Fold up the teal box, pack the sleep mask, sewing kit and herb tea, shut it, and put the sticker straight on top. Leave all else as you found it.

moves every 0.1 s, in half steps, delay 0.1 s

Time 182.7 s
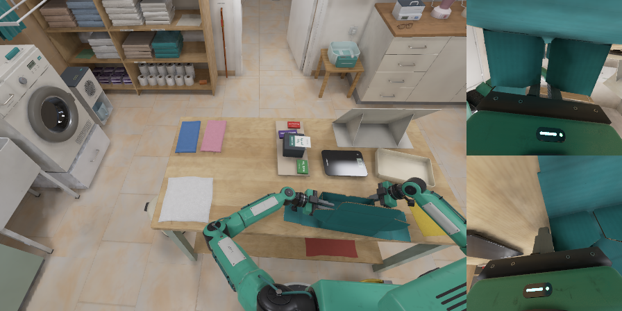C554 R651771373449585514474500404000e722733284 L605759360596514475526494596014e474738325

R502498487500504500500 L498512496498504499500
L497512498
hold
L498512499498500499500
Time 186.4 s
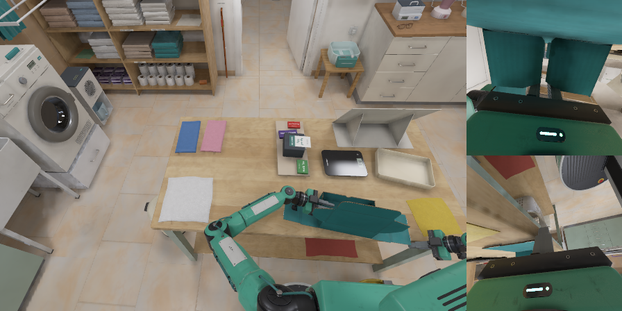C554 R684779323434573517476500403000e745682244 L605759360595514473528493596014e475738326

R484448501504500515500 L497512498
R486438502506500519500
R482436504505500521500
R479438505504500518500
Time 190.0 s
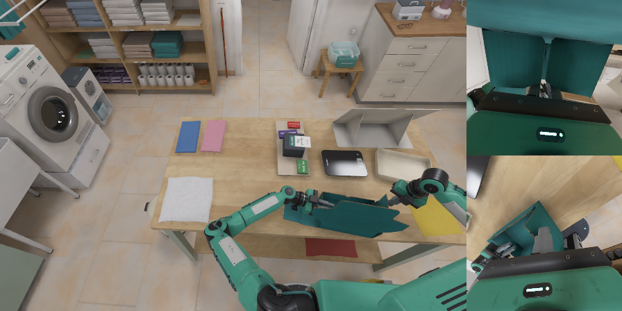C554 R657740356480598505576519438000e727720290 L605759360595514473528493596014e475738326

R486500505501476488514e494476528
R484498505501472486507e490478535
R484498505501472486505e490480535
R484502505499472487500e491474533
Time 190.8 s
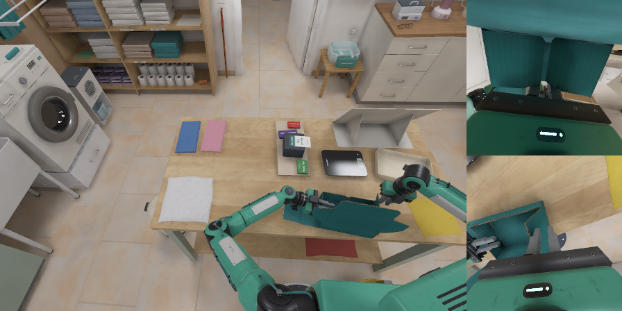C554 R651742358497600501596503471031e724709303 L605759360595514473528493596014e475738326

R482520504499490494519
R483526503500496497500
R484528501500498500513
R487530501
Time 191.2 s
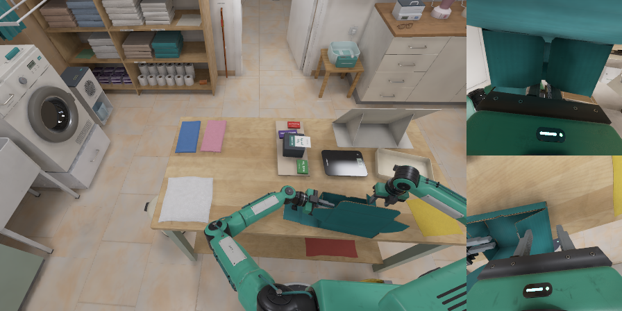C554 R648747359500600500597500476063e721710305 L605759360595514473528493596014e475738326

R487528501
R487528501
R490530500498500499504
R493530500
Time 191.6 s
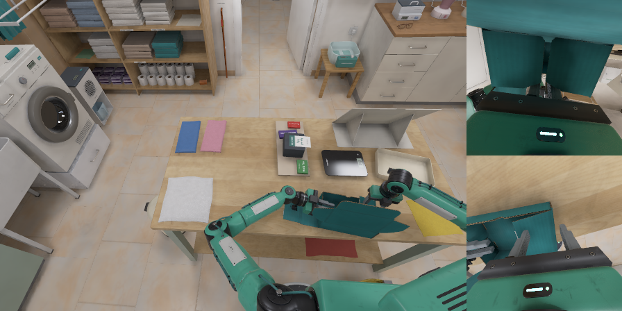C554 R646753360500600500597500476067e720713306 L605759360595514473528493596014e475738326

R493532500500500500500
R496532499
R496530499
hold
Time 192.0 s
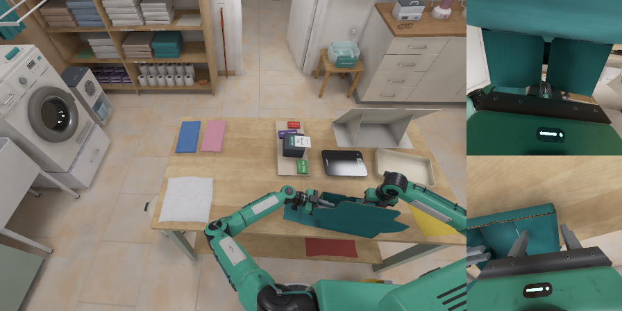C554 R645759360499600500597501476067e719716305 L605759360595514473528493596015e475738326

R498508499
hold
R498500499500500500496
L497512498
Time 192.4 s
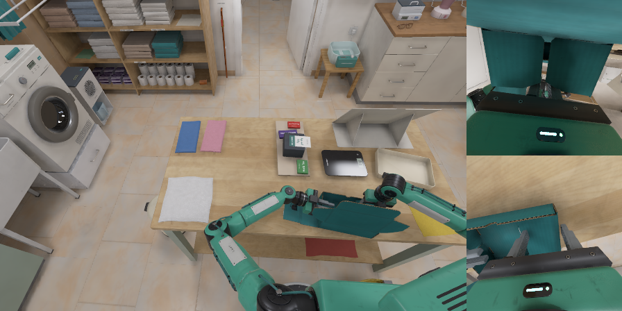C554 R645760360499600500597501476063e719716305 L605759360595514473528493596015e475738326

hold
R500500500
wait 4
R500508500
R503514500500500497497
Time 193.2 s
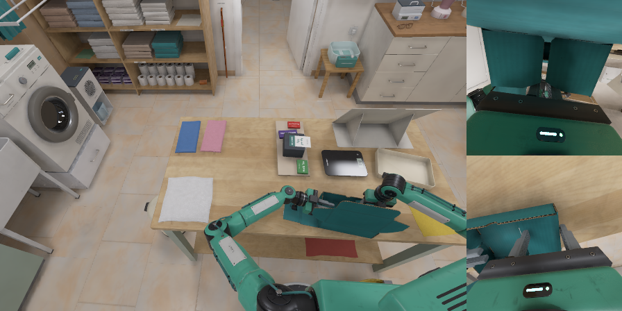C554 R645761360499600500597501476063e719716305 L605759360595514473528493596015e475738326

R503518500
R501520498500500500494
R503520500500500500500
R506518499500500497491
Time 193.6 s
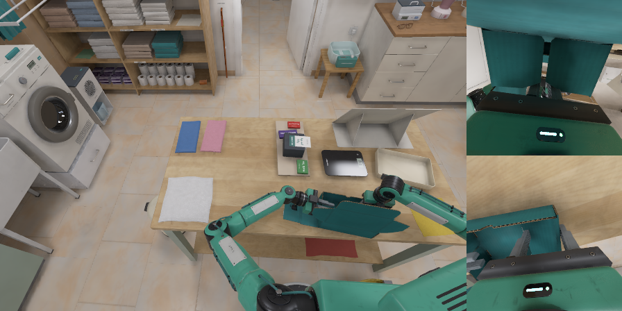C554 R645765360500600500597500476057e719718304 L605759360595514473528493596015e475738326

R507518498
R505520496500500500492
R508516496
R508516496500500500490
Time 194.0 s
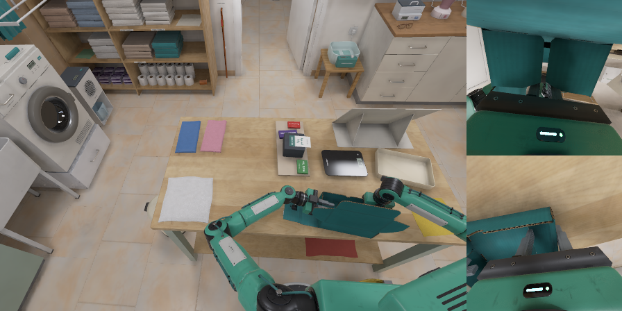C554 R647768359500600500597500476044e720719302 L605759360595514473528493596015e475738326

R511516495500500500491
R508516496500500500490
R512514497
R511510498
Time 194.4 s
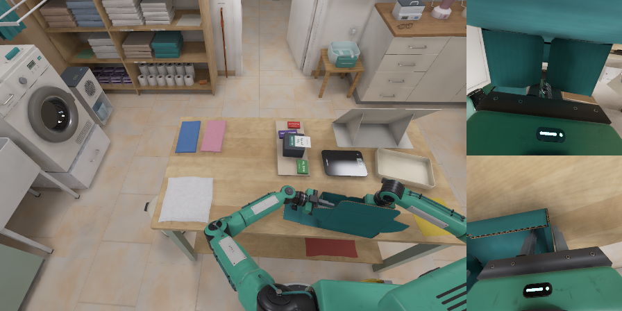C554 R649771359500600500597500476025e721719300 L605759360595514473528493596015e475738326

R507506498
hold
hold
R501500498500500500482
hold
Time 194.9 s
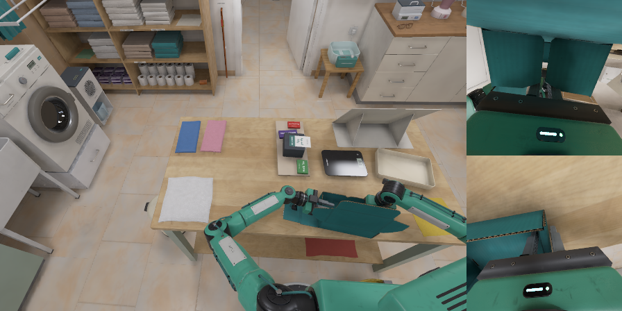C554 R650772359500600500597500476025e722719299 L605759360595514473528493596015e475738326

hold
hold
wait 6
R496502499500500500495
hold
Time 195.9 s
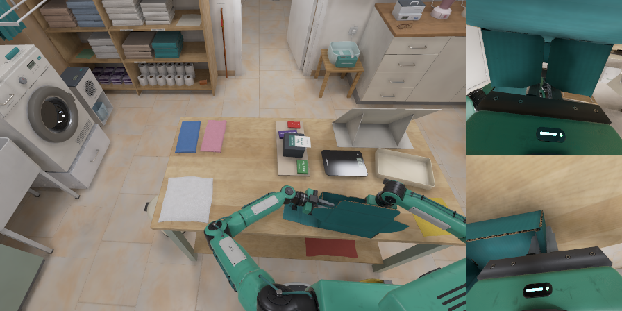C554 R651772359500600500597500476009e722719299 L605759360595514473528493596015e475738326

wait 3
R497504500
R497508500
R497510500
R497514500
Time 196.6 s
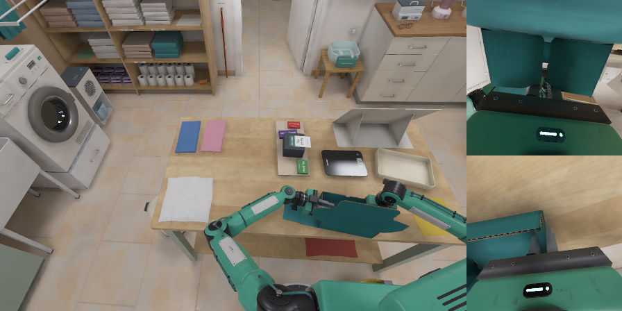C554 R651772359500600500597500476009e722719299 L605759360595514473528493596015e475738326

R497516500
R497520500
R497522500
R497524500
hold
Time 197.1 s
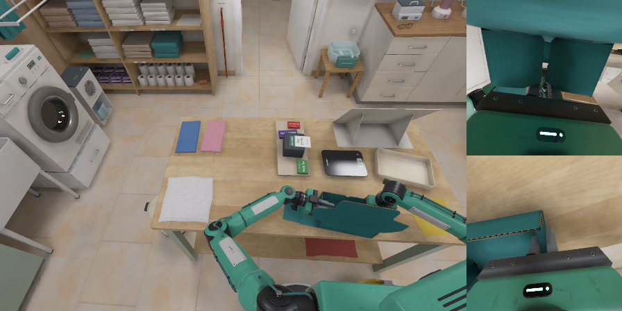C554 R651772359500600500597500476009e722719299 L605759360595514473528493596015e475738326

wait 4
R497512500
R498502499
R498500499
R498500499497500500514
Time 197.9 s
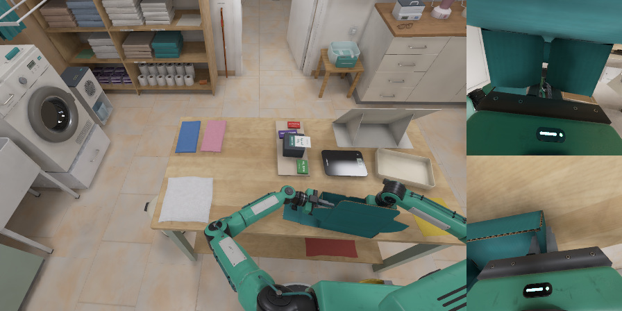C554 R651772359500600501597500476009e722719299 L605759360595514473528493596015e475738326

R497500500497500500507
R496500499500500500500
R497498500
R498498499
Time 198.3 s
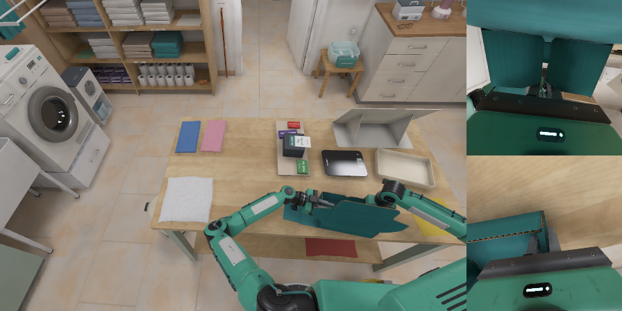C554 R650772359500600500597500476016e721719299 L605759360595514473528493596015e475738326

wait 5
R501500498
hold
R501500498
hold
hold
R498500489492500501500
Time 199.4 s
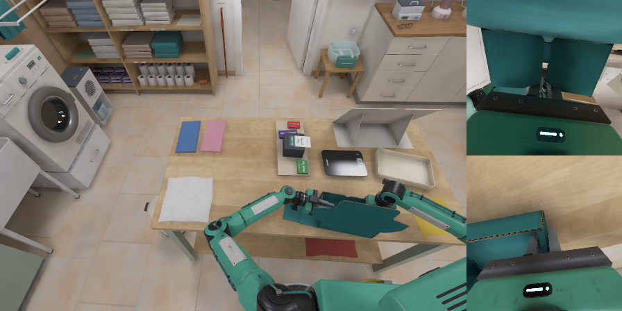C554 R650772359500600500597500476016e721719299 L605759360595514473528493596015e475738326

R496500478483500503503e496496509
R494498474479500502500
R493498473479500502495
R493500473478500504500
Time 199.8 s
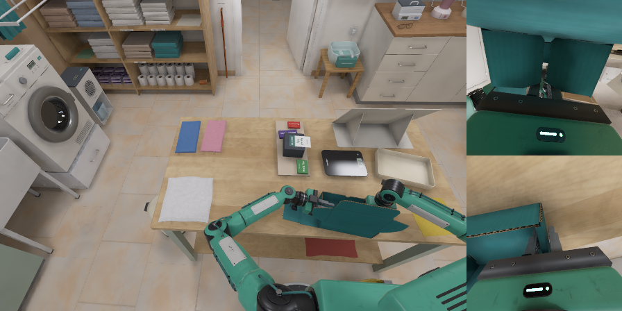C554 R649772354498599487597498476016e721719301 L605759360595514473528493596015e475738326

R494500471478500504500
R496500472479502502500
R496500472479502502500
R494500471480500503500
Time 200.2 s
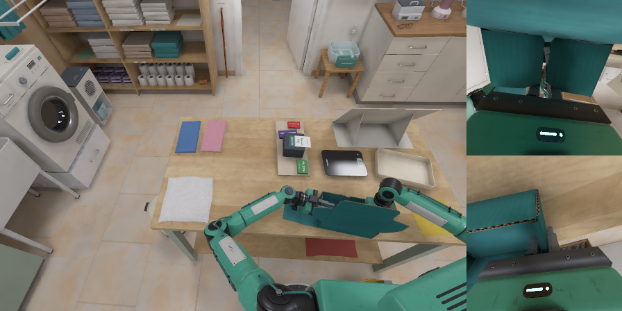C554 R648772348496596471597497476014e719720302 L605759360595514473528493596015e475738326

R496500472480500503496
R499502482487500501500
R500504493
hold
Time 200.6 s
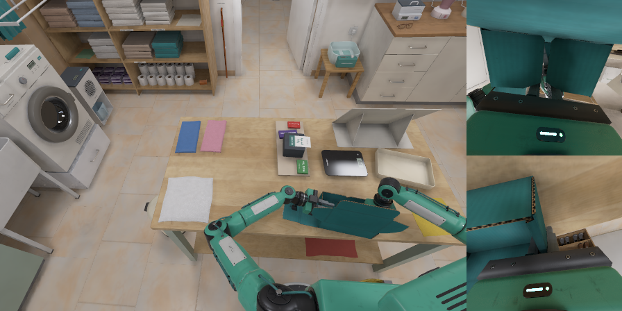C554 R647772345494593463597497476011e719721302 L605759360595514473528493596015e475738326

hold
R501506496
R501510496
R501510496
R501512498
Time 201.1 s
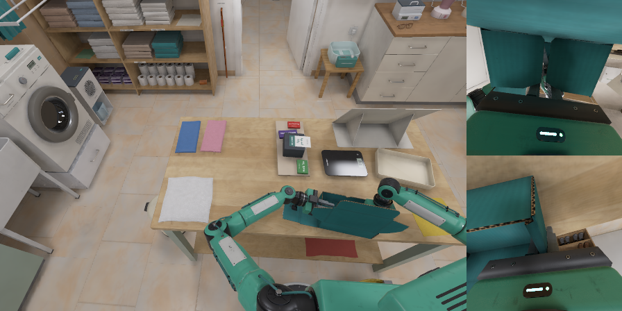C554 R647773345494593463597497476011e719721301 L605759360595514473528493596015e475738326

R501512498
R500514497
R501516496
R501516496
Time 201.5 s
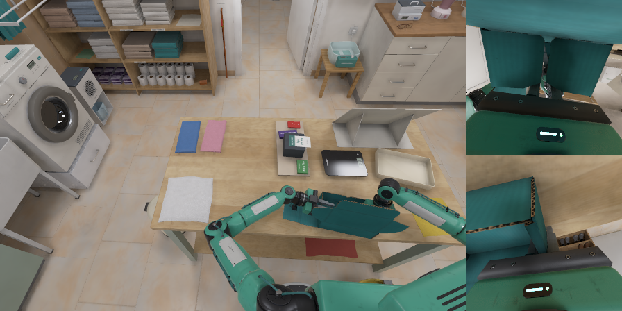C554 R647773345494593464597497476011e719722301 L605759360595514473528493596015e475738326

R501518496
R501520496
hold
hold
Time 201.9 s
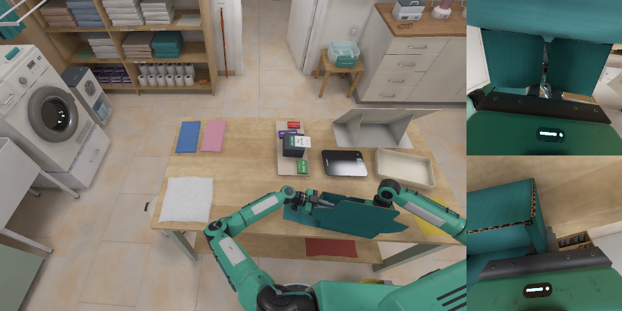C554 R648774345494594466597497476011e719722301 L605759360595514473528493596015e475738326

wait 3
R500516493491500499497
R502516494491500496500
R503516492490500493500
R503516492489500492500
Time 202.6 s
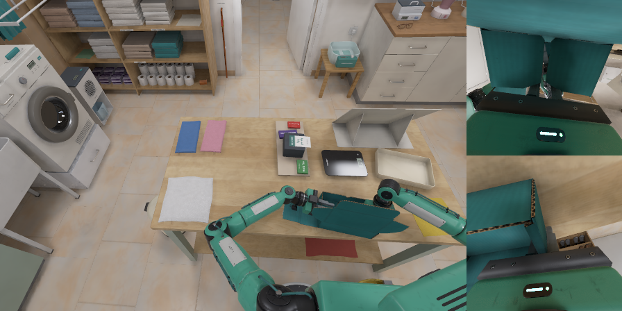C554 R648774345495594466597496475011e719722301 L605759360595514473528493596015e475738326

hold
R503516492490498493500
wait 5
R502518494489498495507
R500520493490498497500
R500522493
R500524493488498496500
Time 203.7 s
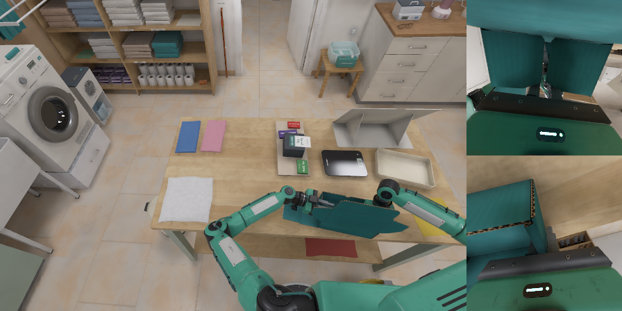C554 R648774345495594466597496475011e719722301 L605759360595514473528493596015e475738326

R500526493487498498500
R500528493
R502530494485498497500
R503532492
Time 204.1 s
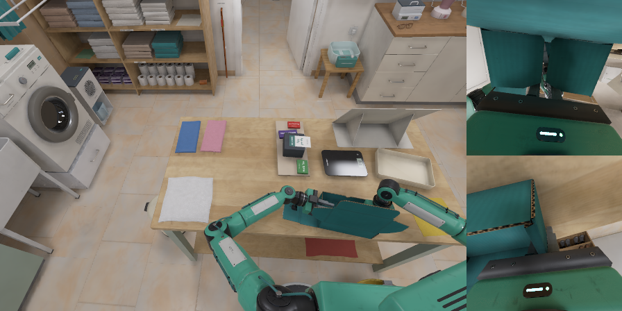C554 R648774345495594466597496475012e719722301 L605759360595514473528493596015e475738326

R503534492482498497500
R501534491
hold
R501532491481500499500
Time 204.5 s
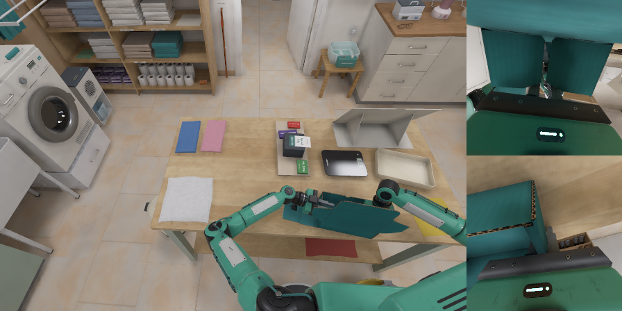C554 R648774345496594467597496476012e718722301 L605759360595514473528493596015e475738326

hold
hold
hold
hold
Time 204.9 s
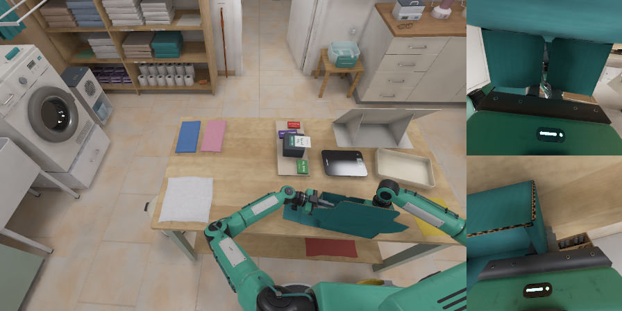C554 R648775345496594467597496475012e718722301 L605759360595514473528493596015e475738326

hold
R500524493484500501492
R500518493488500503500
R499512494492502504504
R500506497496502502504 L497510498497500500503
